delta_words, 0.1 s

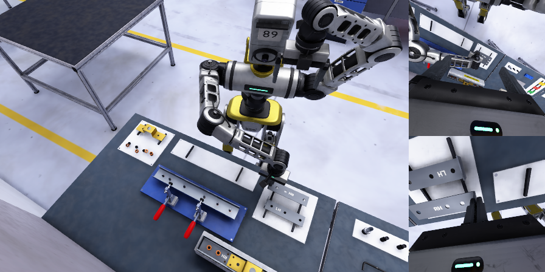R 236 984 421, 0 100 0, -87 0 49, 3. L 251 514 550, 0 100 0, 97 0 -25, 110. Base. Camera 1067, -4 82 57, 100 5 0

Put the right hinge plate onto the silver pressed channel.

R left 39 up 20 away 6 tipaway 0 close 3 L left 1 tipaway 0
